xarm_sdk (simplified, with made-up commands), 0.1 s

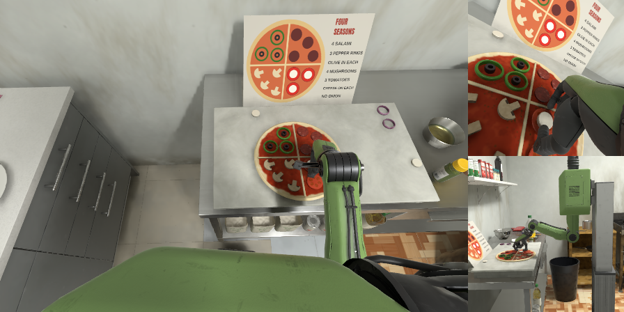R 443 -216 978, 0 0 -100, 98 -21 0, 20, tips 17 22 106, 17 72 108, 6 43 72, -10 40 64. Camera 114 4 1623, 47 3 -88, 7 -100 0
arm.set_servo_cartesian([442.8, -216.5, 977.7, -179.9, -0.1, 77.7])
arm.set_gripper_position(177)
arm.move_thumb(17.2, 22.4, 106.3)
arm.move_index(17.3, 71.5, 108.3)
arm.move_middle(6.4, 43.4, 72.4)
arm.move_ring(-10.2, 39.9, 64.3)

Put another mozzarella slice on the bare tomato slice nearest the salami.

arm.set_servo_cartesian([442.6, -220.3, 985.1, -179.9, -0.1, 76.9])
arm.move_thumb(17.1, 22.3, 106.4)
arm.move_index(17.3, 71.6, 108.3)
arm.move_middle(6.4, 43.3, 74.1)
arm.move_ring(-10.2, 40.0, 65.5)
